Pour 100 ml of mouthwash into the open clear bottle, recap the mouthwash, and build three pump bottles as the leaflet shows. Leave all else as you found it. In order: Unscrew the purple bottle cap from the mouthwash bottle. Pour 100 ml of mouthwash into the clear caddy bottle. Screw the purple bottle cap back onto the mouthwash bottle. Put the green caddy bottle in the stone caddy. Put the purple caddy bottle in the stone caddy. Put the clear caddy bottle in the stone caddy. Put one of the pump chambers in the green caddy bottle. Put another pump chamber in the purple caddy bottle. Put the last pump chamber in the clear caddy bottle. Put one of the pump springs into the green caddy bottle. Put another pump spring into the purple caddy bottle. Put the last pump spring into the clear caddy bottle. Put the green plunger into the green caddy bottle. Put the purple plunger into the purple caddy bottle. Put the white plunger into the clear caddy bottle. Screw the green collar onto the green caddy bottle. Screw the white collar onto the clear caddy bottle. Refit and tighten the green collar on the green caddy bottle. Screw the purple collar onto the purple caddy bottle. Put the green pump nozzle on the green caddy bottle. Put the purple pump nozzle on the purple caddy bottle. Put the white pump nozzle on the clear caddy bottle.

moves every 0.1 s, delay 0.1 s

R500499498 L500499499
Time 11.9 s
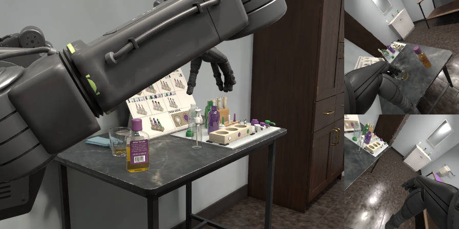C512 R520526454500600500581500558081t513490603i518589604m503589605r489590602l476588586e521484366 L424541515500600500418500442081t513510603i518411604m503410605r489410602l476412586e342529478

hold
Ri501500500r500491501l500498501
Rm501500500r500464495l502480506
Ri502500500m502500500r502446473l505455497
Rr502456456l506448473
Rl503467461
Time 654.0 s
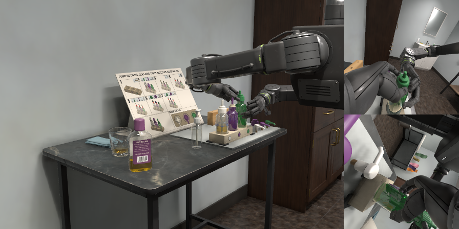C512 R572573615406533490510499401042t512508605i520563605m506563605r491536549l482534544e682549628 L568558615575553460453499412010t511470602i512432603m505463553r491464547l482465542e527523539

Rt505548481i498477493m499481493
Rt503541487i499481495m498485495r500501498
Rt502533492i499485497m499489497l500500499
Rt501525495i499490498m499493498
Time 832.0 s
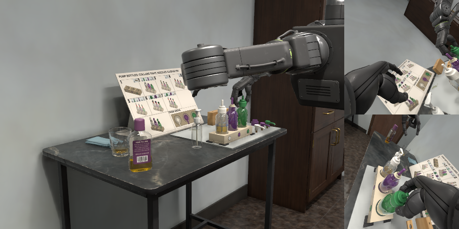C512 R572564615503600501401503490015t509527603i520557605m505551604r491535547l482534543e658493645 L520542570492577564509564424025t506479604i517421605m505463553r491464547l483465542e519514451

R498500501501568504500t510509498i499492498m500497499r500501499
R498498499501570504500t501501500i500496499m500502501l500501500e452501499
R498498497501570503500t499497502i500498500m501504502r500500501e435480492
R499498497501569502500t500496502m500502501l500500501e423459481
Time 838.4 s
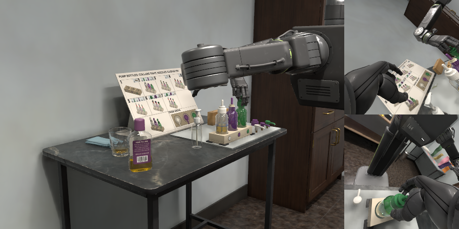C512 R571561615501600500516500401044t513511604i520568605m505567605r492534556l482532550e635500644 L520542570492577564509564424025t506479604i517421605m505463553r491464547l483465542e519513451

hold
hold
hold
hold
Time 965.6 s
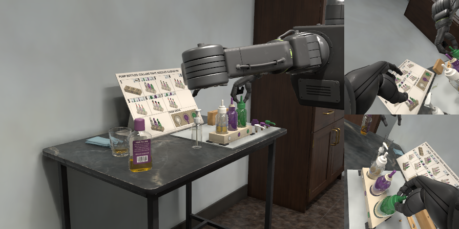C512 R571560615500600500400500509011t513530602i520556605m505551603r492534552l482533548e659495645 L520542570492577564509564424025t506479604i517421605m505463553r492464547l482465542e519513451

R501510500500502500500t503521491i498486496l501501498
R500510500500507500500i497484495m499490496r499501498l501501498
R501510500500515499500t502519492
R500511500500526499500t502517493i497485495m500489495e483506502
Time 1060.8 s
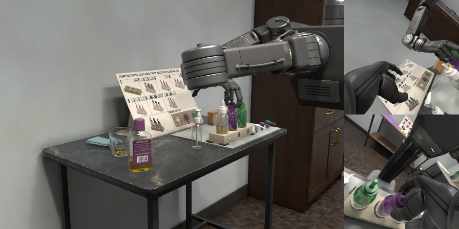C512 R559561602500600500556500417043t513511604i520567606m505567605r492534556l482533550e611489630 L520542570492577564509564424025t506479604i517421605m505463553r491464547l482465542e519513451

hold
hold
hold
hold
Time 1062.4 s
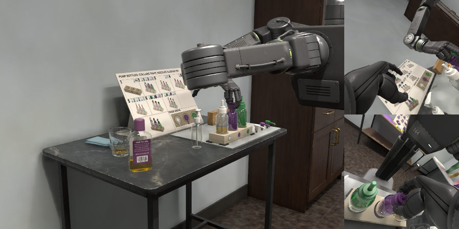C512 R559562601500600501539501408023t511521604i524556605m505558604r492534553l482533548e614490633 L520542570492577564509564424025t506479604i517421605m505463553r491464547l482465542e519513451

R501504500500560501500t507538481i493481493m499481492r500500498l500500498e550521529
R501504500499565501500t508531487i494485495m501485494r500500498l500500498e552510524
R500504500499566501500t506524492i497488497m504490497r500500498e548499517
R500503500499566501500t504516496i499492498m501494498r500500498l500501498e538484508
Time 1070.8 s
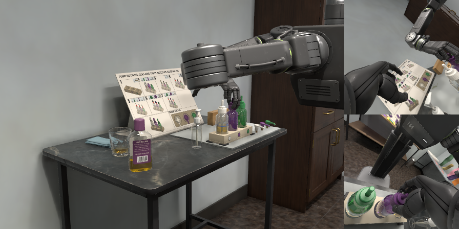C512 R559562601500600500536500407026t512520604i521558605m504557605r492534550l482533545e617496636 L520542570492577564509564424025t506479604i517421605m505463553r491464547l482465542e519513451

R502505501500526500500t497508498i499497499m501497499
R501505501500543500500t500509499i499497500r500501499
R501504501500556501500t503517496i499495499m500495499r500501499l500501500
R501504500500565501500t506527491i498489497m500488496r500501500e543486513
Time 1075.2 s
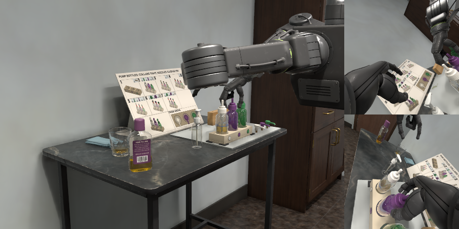C512 R560562601503600501403503476043t513512605i520567605m505567606r492535552l482533548e639484641 L520542570492577564509564424025t506479604i517421605m505463553r491464547l482465542e519513451

R498497501499452503500r500500502e507533510
R499498501499451502500r500500502l500500501
R501499500498444501500
R501499499498436500500
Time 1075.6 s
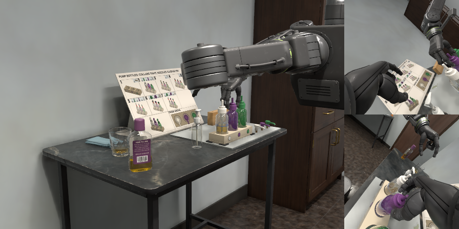C512 R559562602501600502430502429043t513512605i520567605m505567605r492534554l482532549e639495644 L520542570492577564509564424025t506479604i517421605m505463553r491464547l482465542e519513451

R501499498498430500500r500499501e464534495
R501499497498428500500e453520488
R502499497498427500500e443498480
R502499498499432500500e443483475
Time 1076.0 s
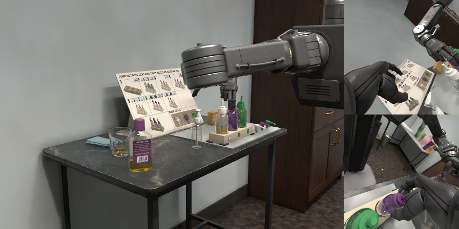C512 R559562602500600501499501400043t513512605i520567605m505567605r492533555l482533550e627503641 L520542570492577564509564424025t506479604i517421605m505463553r491464547l482465542e519513451

R501498499499451500500
Re475486486
hold
R502499501
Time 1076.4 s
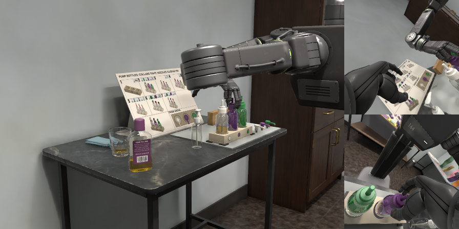C512 R559562601500600499540499409043t513512605i520567605m505567605r492533555l482533550e617498636 L520542570492577564509564424025t506479604i517421605m505463553r491464547l482465542e519513451

hold
hold
R501500500501500500500
hold
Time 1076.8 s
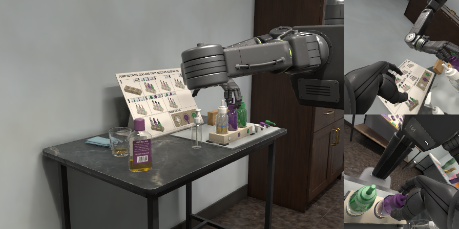C512 R559562601500600500541500409043t513512605i520567605m505567605r492533555l482533550e616498636 L520542570492577564509564424025t506479604i517421605m505463553r491464547l482465542e519513451

hold
hold
hold
R501499500
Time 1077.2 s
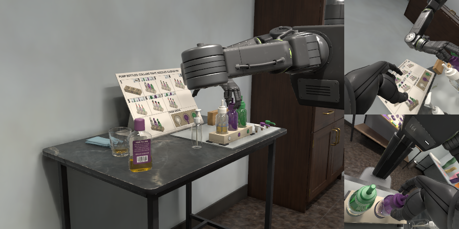C512 R559562601500600500541500409043t513512605i520567605m505567605r492533555l482533550e616497636 L520542570492577564509564424025t506479604i517421605m505463553r491464547l482465542e519513451

hold
hold
hold
hold
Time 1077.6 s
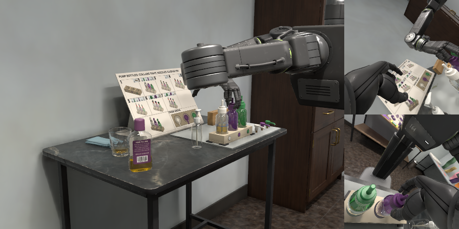C512 R559562601500600500541500409043t513512605i520567605m505567605r492533555l482533550e616497636 L520542570492577564509564424025t506479604i517421605m505463553r491464547l482465542e519513451

hold
hold
R502500500t500505500i500495500m501495500
Re499497499
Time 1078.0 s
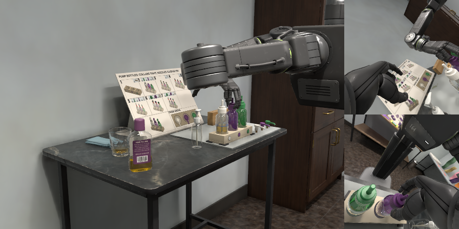C512 R559562601500600500541500409041t513512605i520566605m505566606r492533555l482533550e616497636 L520542570492577564509564424025t506479604i517421605m505463553r491464547l482465542e519513451

Rt500505500i500495500m500495500
Rt500504500i500494500m500494500
R502500499t500504500
R502501499t500504500e498496498
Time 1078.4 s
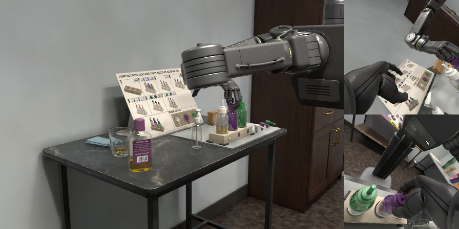C512 R559562601500600500541500409030t513517605i520559606m505559606r492533555l482533550e616497636 L520542570492577564509564424025t506479604i517421605m505463553r491464547l482465542e519513451

R502504499t500511498i499495499m500495498e498497498
R501505500500502500500t503531489i498485496m499486494r500501498l500501499
R501505500500510500500t506545476i497477491m499478489r500500497l501500498
R501504500500522500500t506542477m499480490
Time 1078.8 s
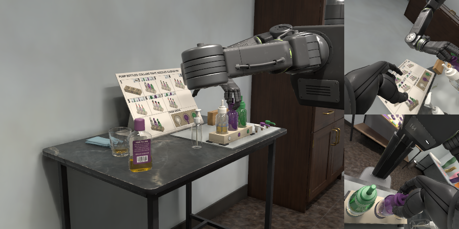C512 R559563601500600500538500408025t513520604i520557605m506558605r492534554l482533549e616496635 L520542570492577564509564424025t506479604i517421605m505463553r491464547l482465542e519513451

R501504500500540500500t505540480i497478492m498479491r500500498l501500498
R501504501500554500500t504535485i497482494m497482493r500500498l500500498
R501504501500564501500t504527490i498486496m500486495r500500498
R501504501500568501500t503520494i499490497m502491497r500500498l500500498
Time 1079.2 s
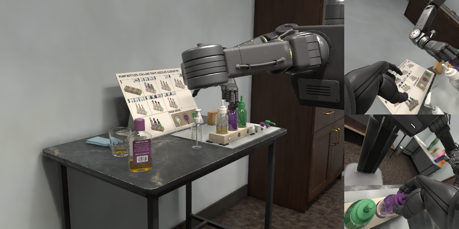C512 R559563602500600502489502401025t512519604i520557605m504557605r492534551l482533546e626494640 L520542570492577564509564424025t506479604i517421605m505463553r491464547l482465542e519513451

R501504500499570501500t502515496i499492498m501494498r500500498e539478507
R501504500499567502500t501511498i499494499m501495499r500500498l500501498e524465497
R501503499498554502500t501509499i499496500m501497500r500501498
R501502499498538502500t502510498i499495499
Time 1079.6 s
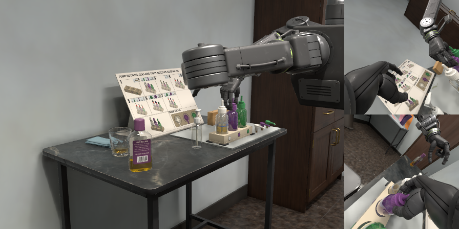C512 R559563602501600503425502434027t512518604i520557605m505557605r492534549l482534544e636484640 L520542570492577564509564424025t506479604i517421605m505463553r491464547l482465542e519513451

R501502499498527502500t503519496i498492498m500493498l500501499
R502502500499521501500t504528491i498487496m499488496r499501500e480459474
R503502499499519500500t505532489i498485496m499486495r499501499e487474483
R503502498499518500500t505532488i498485495e502503502
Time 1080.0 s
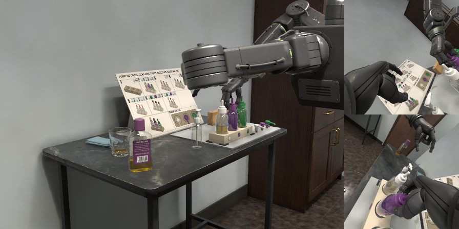C512 R559563602500600501410500456025t512519604i521557605m505557605r491535548l482535543e632471633 L520542570492577564509564424025t506479604i517421605m505463553r491464547l482465542e519513451

R502502499499519500500t505531489r500501499
R501503500500529500500t506527491i497487496m500488496e521549528
R500503502500545500500t506521494i498491497m500491497
R500502502501559501500t506516496i498493498m500493498
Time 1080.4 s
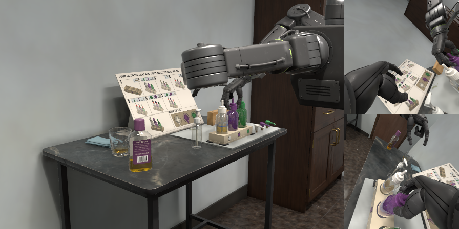C512 R560564601502600500401502483025t511519604i520557605m505557605r491536547l482535543e636481639 L520542570492577564509564424025t506479604i517421605m505463553r491464547l482465542e519513451

R499502503501567503500t506512498i499495499m500495499
R499502501501570503500t505509498i499495499m501496499e458514491
R500502500500570503500t503511498i499494499e442489474
R501502499501557502500t503518496i499491498m500493498e445476469
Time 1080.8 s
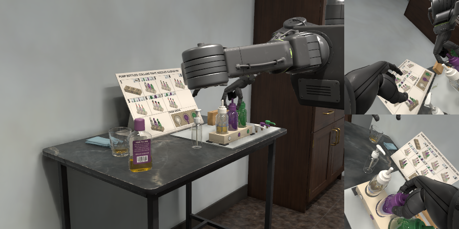C512 R559564602501600499416501554027t513518604i520558605m505557605r491536547l482535543e627487639 L520542570492577564509564424025t506479604i517421605m505463553r491464547l482465542e519513451

R501502500502536501500t504527491i498486496m500489496
Rt505535486i498482494m499484494
Rt505534486
Rt505532487
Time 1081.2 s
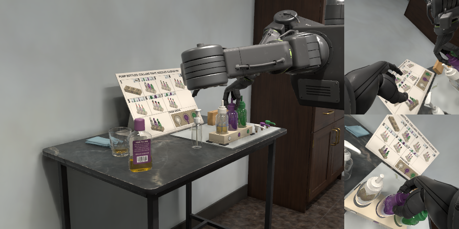C512 R559564602500600500437500577025t513520604i521557605m504557605r491536547l482535543e618482633 L520542570492577564509564424025t506479604i517421605m505463553r491464547l482465542e519513451

R501502500500501500500t504529489i497484495m500486495
Rt504523493i497487497m501490497
Rt503516496i497491498m501493498
Rt503513497i498492498m501494499
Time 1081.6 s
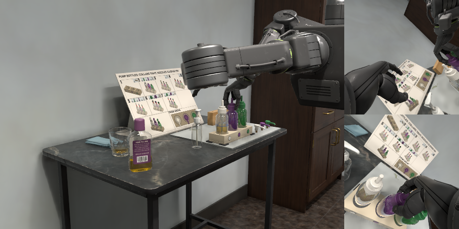C512 R559564602500600501437500578026t513519604i520558606m505557605r491536547l482535543e618482632 L520542570492577564509564424025t506479604i517421605m505463553r491464547l482465542e519513451

Rt502510498i499494498m500496499
Rt502508499i499495499m500497500
Rt502507499
R501499500t501504500i500498500m500499500
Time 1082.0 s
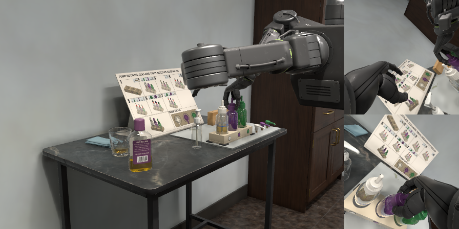C512 R559564602500600501437500578027t513518605i520558605m505558606r491536547l482535543e618482632 L520542570492577564509564424025t506479604i517421605m505463553r491464547l482465542e519513451

R501495500t500501500i501500500m500500499e500491497
R501494500500496500500t500499500i500501500m500501500e504488498
R501495499500489500500i499502500m500502500
R501496499500473500500t500498500i499502500m500502500
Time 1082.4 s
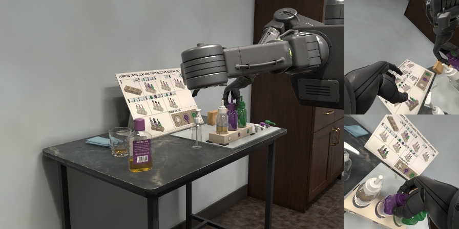C512 R559563602500600501434500575030t513516605i520559606m505559606r491536547l482535543e619479632 L520542570492577564509564424025t506479604i517421605m505463553r491464547l482465542e519513451

R502498499500455500500t500497500i500504500m500504500
R502499500500441500500t500494500i500507500m500508500r500500501l500500501e549510524
R502499500500434500500t500496500r500498505l500499504e551517524
R502499500500435500500m500504500r500499504e546521521
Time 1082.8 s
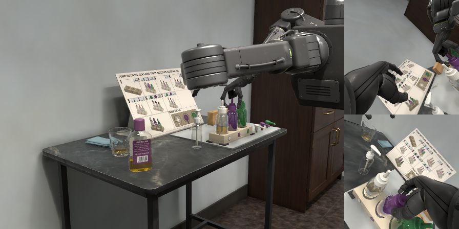C512 R559562601502600501404502529042t513512605i520566606m505566606r492535549l482534544e631481638 L520542570492577564509564424025t506479604i517421605m505463553r491464547l482465542e519513451

R502499500499440501500l500499502
R501499500499445502500r500500502l501499503e513495501
R499498501499450502500e506502502
R497497501499454503500e507526509
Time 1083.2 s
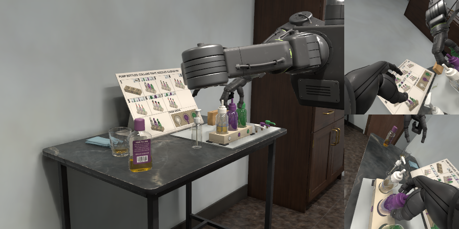C512 R560563601502600502406503466043t513511605i520567606m505567606r492534553l482533548e638482641 L520542570492577564509564424025t506479604i517421605m505463553r491464547l482465542e519513451

R498498501499455502500r500500502l500500501
R500499500498450501500l500500501
R502499500498441500500r500500502
R502499498498435500500
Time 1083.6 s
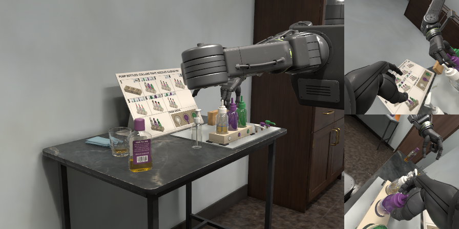C512 R559563602501600502437502423043t513511605i520567606m505567606r492534555l482533550e638496644 L520542570492577564509564424025t506479604i517421605m505463553r491464547l482465542e519513451

R502498498498431500500e460525492
R502498498498430500500e452513486
R501499498499431500500e445496479
R501499498499447500500e456491481
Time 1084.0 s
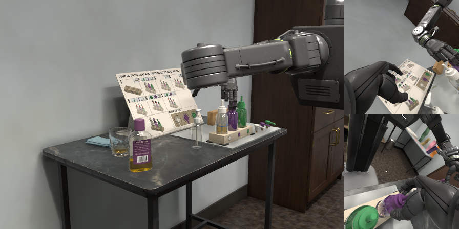C512 R560562602500600501508501400043t513511605i520567606m505567606r492534555l482533550e625502641 L520542570492577564509564424025t506479604i517421605m505463553r491464547l482465542e519513451

R501499499500468500500
hold
hold
hold
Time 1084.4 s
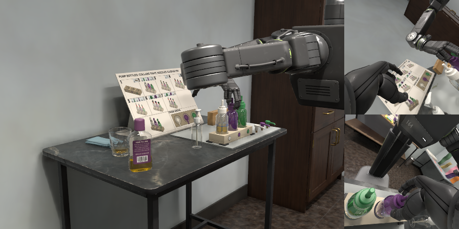C512 R560562601500600500535500406043t513511605i520567606m505567606r492534555l482533550e618500637 L520542570492577564509564424025t506479604i517421605m505463553r491464547l482465542e519513451

R501499500
hold
hold
hold
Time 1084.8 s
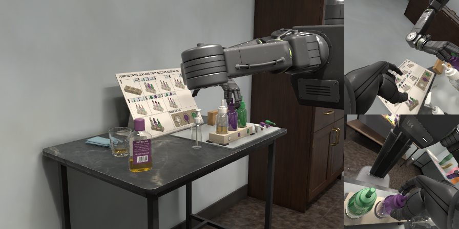C512 R559562601500600500535501406043t513511605i520567606m505567606r492534555l482533550e618500637 L520542570492577564509564424025t506479604i517421605m505463553r491464547l482465542e519513451

hold
hold
hold
hold
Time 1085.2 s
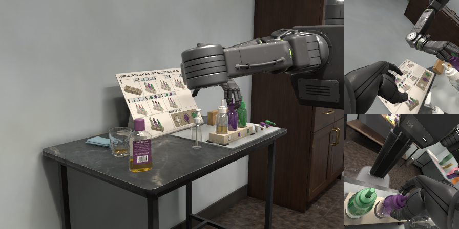C512 R559562601500600501535501406043t513511605i520567606m505567606r492534555l482533550e618500637 L520542570492577564509564424025t506479604i517421605m505463553r491464547l482465542e519513451

hold
hold
hold
hold
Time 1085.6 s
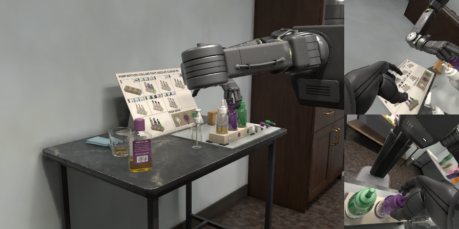C512 R559562601500600501535501406043t513511605i520567606m505567606r492534555l482533550e618500637 L520542570492577564509564424025t506479604i517421605m505463553r491464547l482465542e519513451

R501500500t500503500i500497500m500497500e496497498
Rt500508500i500495500m500494500e497495498
Rt500505500i500495500
Rt500505500i500494500m500494500
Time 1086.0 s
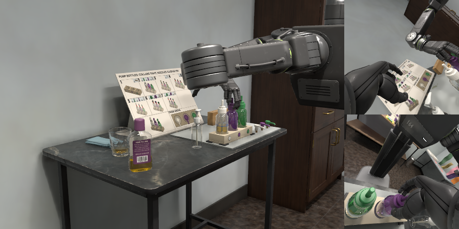C512 R559562601500600501535501406034t513516605i520563606m505562606r492534555l482533550e618499637 L520542570492577564509564424025t506479604i517421605m505463553r491464547l482465542e519513451

R501500500t500505500i500494500m500495500
R501502500t500505499i500497499m500497499e497497498
R501504500t502526491i499487496m500488495r500500499l500500499e497498498
R501505500500502500500t505542479i498479492m499480490r500500497l500500498e498500499
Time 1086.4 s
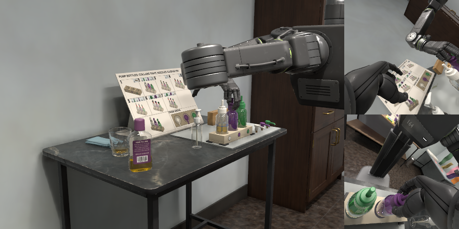C512 R559563601500600500535501406027t513519604i520558605m505559605r492534555l482533550e617498637 L520542570492577564509564424025t506479604i517421605m505463553r491464547l482465542e519513451

R501505500500511500500t506544475i497477491m499478489l501500498e506501503
R501504500500523500500t506543476i496476491m500478490l501501498
R501504500500540500500t505540479i497477492m501479491r500500498l501501498
R501504500500555500500t504535484i499480494m501482493r500500498
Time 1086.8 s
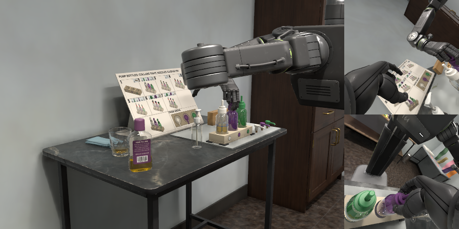C512 R559563601500600501515501401025t513520604i519558605m507558604r492534552l483533547e621497638 L520542570492577564509564424025t506479604i517421605m505463553r491464547l482465542e519513451

R501504500500565501500t503530488i499485496m498486495r500500498l500500498e542486513
R501504500499569501500t502521493i497490497m501491497r500500498l500500498e540475508
R501504500499569502500t502516496i498493499m500493499r500500498e531466501
R500504500499566502500t502510498i499496499m500496499r500500498l500500498e511448488
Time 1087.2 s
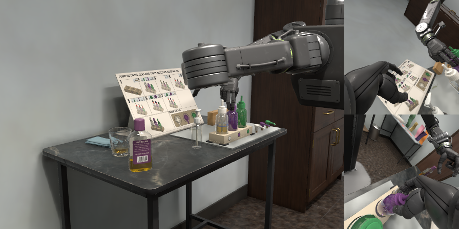C512 R559563602501600503445503416026t512519604i520557605m505558604r492534550l482534545e634490642 L520542570492577564509564424025t506479604i517421605m505463553r491464547l482465542e519513451

R500503499498555502500t502508499i499497500m500497500r500501498e491436474
R501502500498541502500l500501499e481440468
R503502500498530501500t502517496i498493499m500494499
R503502498498524500500t504529490i498487496m500489496r500501500e497490494
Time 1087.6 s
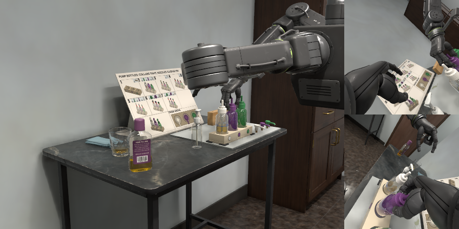C512 R559564602500600502410501456027t512519604i520558605m505558605r492535548l482534543e631472634 L520542570492577564509564424025t506479604i517421605m505463553r491464547l482465542e519513451

R503502498499522500500t505535485i498483494m499485493
R501501500499522501500t505534486m499485494e518536523
R500501501500529501500r499501499e518548525
R500501501500544501500t506531488i497485495
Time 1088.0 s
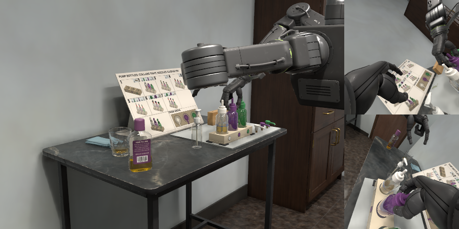C512 R559564601501600500402501479025t511520604i521557605m504557604r492536548l482535543e635479639 L520542570492577564509564424025t506479604i517421605m505463553r491464547l482465542e519513451

R500501501501558501500t506526491i497488496m501488496l500501499
R500501501501567502500t505519495i498491498m501492498e470523499
R500501501501561503500t504514497i499493499m501494499e461510491
R500501500501541503500t503511498i499495499m500496499
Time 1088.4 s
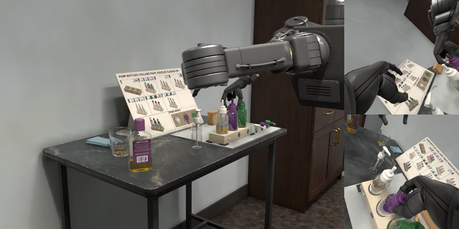C512 R559564602502600500409502542026t513519604i520558605m505558605r491536547l482535543e630488640 L520542570492577564509564424025t506479604i517421605m505463553r491464547l482465542e519513451

Rt502509498i499496499m500497499
Rt502508499m500498500r500500501l500499501
Rt503513498i499494499m500495499r500499501
Rt504522494i498489497m500490497r500499502l501499502
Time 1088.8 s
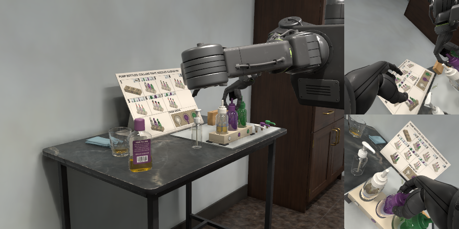C512 R559564602500600500419500558027t513519605i520558605m505558605r491536548l481535543e626488638 L520542570492577564509564424025t506479604i517421605m505463553r491464547l482465542e519513451

Rt505533487i498483495m499485494l501500501
Rr500500499
Rt504530488i498484495m500486495l500501499
Rt504528490i497485495m500487495r500501498
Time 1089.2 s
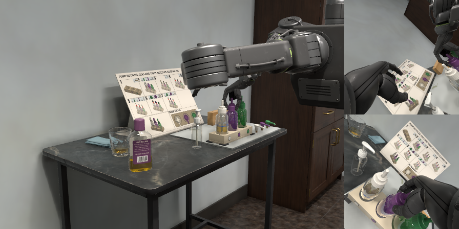C512 R559564602500600500419500558025t513520604i521558605m504558605r491535548l482535544e625488638 L520542570492577564509564424025t506479604i517421605m505463553r491464547l482465542e519513451

Rt503523492i497487496m500489496
R501499500t501512497i499494498m500494498
R501495500t500501500i501500500m501500500r500499501l500500501
R501493500500497500500t500499500i501501500m500501500
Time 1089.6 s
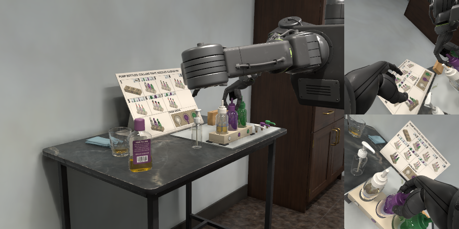C512 R559564602500600500419500558027t513519605i521558605m505558605r491536547l482535543e626488638 L520542570492577564509564424025t506479604i517421605m505463553r491464547l482465542e519513451

R501494500500491500500i500502500m500502500
R501496499500477500500t500499500i500502500m500502500
R501498499500459500500t500498500i500503500m500503500e530495508
R502499500500444500500t500492500i500507500m500508500r500500502l500500501
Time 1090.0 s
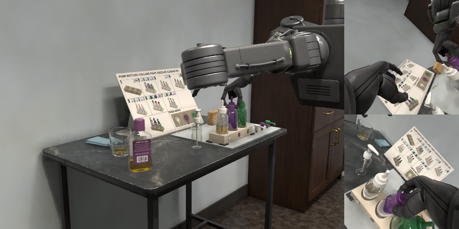C512 R559563601501600500408501540032t513517605i521561605m505561605r491535548l481535544e630487640 L520542570492577564509564424025t506479604i517421605m505463553r491464547l482465542e519513451

R503500500500436499500t500494500i499506500m500507500r500498503l501498503e531490505
R502499500499436500500m500504500r500499505
R500498501499444501500l500499502e507487497
R497496501499451503500m501500500r500500503l500500501e506510504
